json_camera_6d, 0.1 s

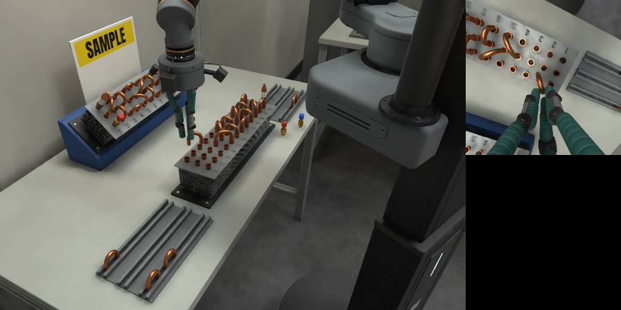R -114 -57 931, 0 80 60, 63 46 -62, 12. Base. Camera 678, 0 -80 -60
{"arm": {"position": [-0.114, -0.057, 0.931], "rotation": [0.775, -0.379, 0.506, 0.632, 0.459, -0.624], "gripper": 0.012}, "base": [0.000, 0.000, 0.000]}

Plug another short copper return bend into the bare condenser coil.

{"arm": {"position": [-0.104, -0.067, 0.944], "rotation": [0.660, -0.450, 0.602, 0.751, 0.390, -0.532], "gripper": 0.000}, "base": [0.000, 0.000, 0.000]}
